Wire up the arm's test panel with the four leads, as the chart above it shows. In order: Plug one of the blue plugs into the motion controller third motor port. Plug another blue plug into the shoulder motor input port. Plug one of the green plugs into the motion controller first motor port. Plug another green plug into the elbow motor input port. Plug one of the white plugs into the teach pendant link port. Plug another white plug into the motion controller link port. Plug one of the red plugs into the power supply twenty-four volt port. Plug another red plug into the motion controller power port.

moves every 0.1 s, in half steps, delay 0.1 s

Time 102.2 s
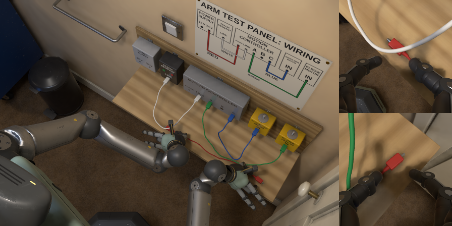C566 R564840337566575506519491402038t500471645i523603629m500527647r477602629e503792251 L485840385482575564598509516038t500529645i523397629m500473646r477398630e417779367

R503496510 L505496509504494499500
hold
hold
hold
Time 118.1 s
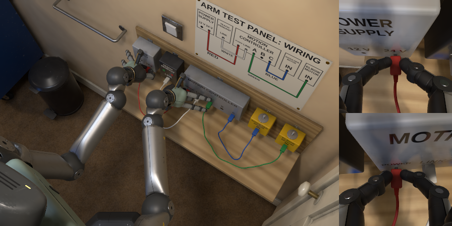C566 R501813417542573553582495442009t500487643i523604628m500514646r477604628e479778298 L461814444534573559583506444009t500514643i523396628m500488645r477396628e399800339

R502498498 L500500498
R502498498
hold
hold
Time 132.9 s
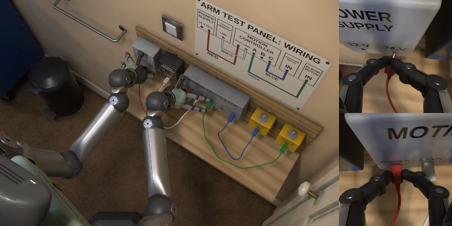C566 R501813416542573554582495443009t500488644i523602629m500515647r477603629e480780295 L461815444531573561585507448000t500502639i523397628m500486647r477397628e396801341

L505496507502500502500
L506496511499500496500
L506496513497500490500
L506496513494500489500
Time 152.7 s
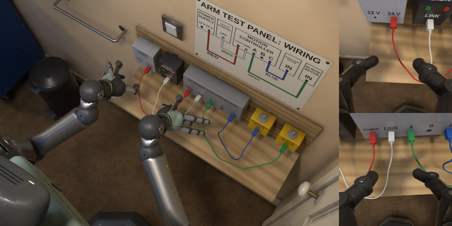C566 R497793385539574554583497444049t500466645i523601630m500533647r477603629e496787276 L446795420536574557583503444049t500535645i523399630m500468646r477398629e362799352

hold
hold
hold
hold
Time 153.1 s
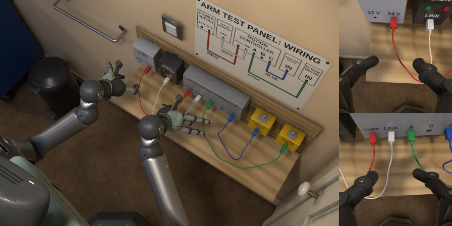C566 R497793385539574554583497444049t500466645i523601630m500533647r477603629e496787276 L446795420536574557583503444049t500535645i523399630m500468646r477398629e362799352

done
